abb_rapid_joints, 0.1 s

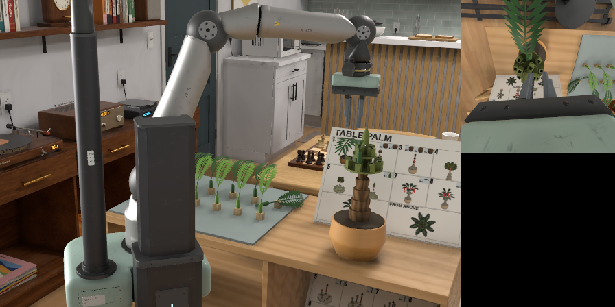R joints 71 17 -34 81 10 84 112, -20 -494 362, 0 -1 -100, 60 80 -1, 17. Torso joints 516. Base. Camera -1272 202 686, 92 -28 -28, -28 -96 2
MoveAbsJ [70.9,17.1,-34.3,80.9,9.8,84.4,112.3], vmax, fine, tool0;
g_MoveTo 16.6;
Set_torso [515.6];
Set_base [0.0,0.0,0.0];

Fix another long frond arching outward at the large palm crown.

MoveAbsJ [66.4,14.9,-31.9,81.6,7.9,85.7,109.6], vmax, fine, tool0;
Set_base [-0.1,0.0,0.0];
